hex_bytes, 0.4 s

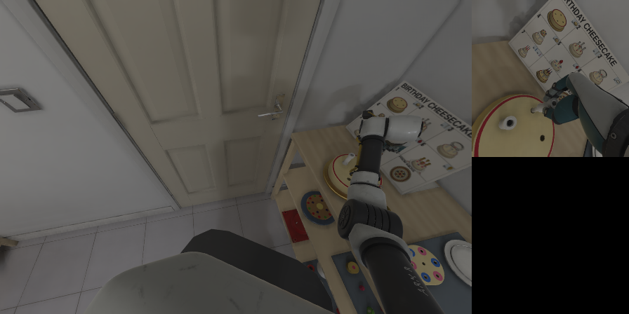R 554 542 425, 3 100 -1, 84 -2 55, 11, tips 14 32 124, 23 55 125, 6 60 125, -10 43 56, -22 41 51. Base. Camera 695, 0 80 59, 100 0 0

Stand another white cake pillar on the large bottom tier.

8047F487E800800800FFF800800800800800800800800800800800800800800800800800800
